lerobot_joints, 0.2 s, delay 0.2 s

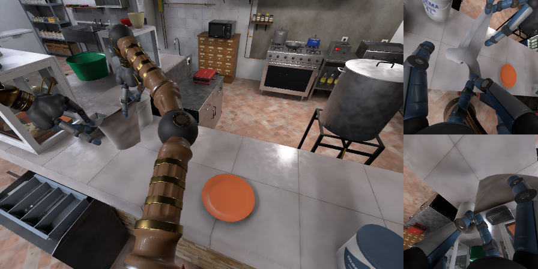R joints 36 103 -70 51 83 -97 -38, 918 -398 355, 29 0 -96, 57 80 17, 0, tips 0 -3 181, 116 0 177, 10 11 181, -122 0 175. L joints 11 89 -58 80 -95 83 -7, 771 -188 353, 21 -58 -79, 18 -77 62, 0, tips 0 11 183, 115 0 177, -6 -6 182, -116 0 177. Torso joints 436. Camera 88 -375 771, 70 -30 -65, -40 -92 -1
{"right_j1.pos": 36.0, "right_j2.pos": 102.9, "right_j3.pos": -69.9, "right_j4.pos": 50.9, "right_j5.pos": 82.7, "right_j6.pos": -97.4, "right_j7.pos": -38.0, "right_grip.pos": 0, "right_thumb_x.pos": 0.0, "right_thumb_y.pos": -3.2, "right_thumb_z.pos": 180.7, "right_index_x.pos": 115.6, "right_index_y.pos": 0.0, "right_index_z.pos": 176.5, "right_middle_x.pos": 9.7, "right_middle_y.pos": 11.2, "right_middle_z.pos": 180.7, "right_ring_x.pos": -122.5, "right_ring_y.pos": 0.0, "right_ring_z.pos": 175.0, "left_j1.pos": 10.9, "left_j2.pos": 89.4, "left_j3.pos": -58.3, "left_j4.pos": 80.4, "left_j5.pos": -95.4, "left_j6.pos": 82.7, "left_j7.pos": -7.5, "left_grip.pos": 0, "left_thumb_x.pos": 0.0, "left_thumb_y.pos": 10.7, "left_thumb_z.pos": 183.3, "left_index_x.pos": 115.2, "left_index_y.pos": 0.0, "left_index_z.pos": 177.4, "left_middle_x.pos": -5.6, "left_middle_y.pos": -5.7, "left_middle_z.pos": 181.7, "left_ring_x.pos": -115.7, "left_ring_y.pos": 0.0, "left_ring_z.pos": 177.4, "t1.pos": 435.5}

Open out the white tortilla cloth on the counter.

{"right_j1.pos": 36.2, "right_j2.pos": 102.9, "right_j3.pos": -69.9, "right_j4.pos": 50.9, "right_j5.pos": 82.5, "right_j6.pos": -97.2, "right_j7.pos": -37.9, "right_grip.pos": 0, "right_thumb_x.pos": 0.0, "right_thumb_y.pos": 13.1, "right_thumb_z.pos": 171.8, "right_index_x.pos": 115.6, "right_index_y.pos": 0.0, "right_index_z.pos": 176.5, "right_middle_x.pos": 0.3, "right_middle_y.pos": -12.9, "right_middle_z.pos": 166.2, "right_ring_x.pos": -128.5, "right_ring_y.pos": 0.0, "right_ring_z.pos": 170.4, "left_j1.pos": 10.3, "left_j2.pos": 89.8, "left_j3.pos": -58.5, "left_j4.pos": 79.3, "left_j5.pos": -95.3, "left_j6.pos": 83.0, "left_j7.pos": -7.8, "left_grip.pos": 0, "left_thumb_x.pos": 0.0, "left_thumb_y.pos": -10.7, "left_thumb_z.pos": 171.5, "left_index_x.pos": 115.2, "left_index_y.pos": 0.0, "left_index_z.pos": 177.5, "left_middle_x.pos": 0.2, "left_middle_y.pos": 17.7, "left_middle_z.pos": 168.7, "left_ring_x.pos": -115.7, "left_ring_y.pos": 0.0, "left_ring_z.pos": 177.4, "t1.pos": 435.6}
